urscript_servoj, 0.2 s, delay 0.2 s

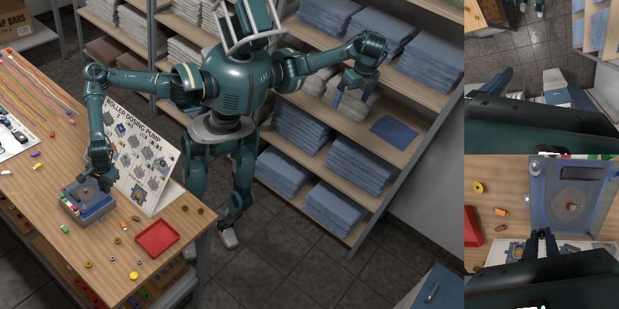R joints 91 124 -109 114 -98 74 41, 173 -559 965, -1 0 -100, -76 -65 1, 15. L joints 141 41 -102 85 128 -115 48, 397 232 1390, 0 0 -100, 0 100 0, 110. Torso joints 495. Base. Camera 1167 -655 2206, -59 36 -72, 40 91 12
servoj([1.5904, 2.1599, -1.9057, 1.9905, -1.7168, 1.2917, 0.7221]) # right
rq_move(221) # right
servoj([2.4676, 0.7212, -1.7842, 1.4786, 2.2257, -2.0097, 0.8352]) # left
rq_move(0) # left
set_torso([0.495])
set_base([0.000, 0.000, 0.0000])

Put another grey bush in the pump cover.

rq_move(197) # right
set_base([0.000, 0.000, -0.0001])
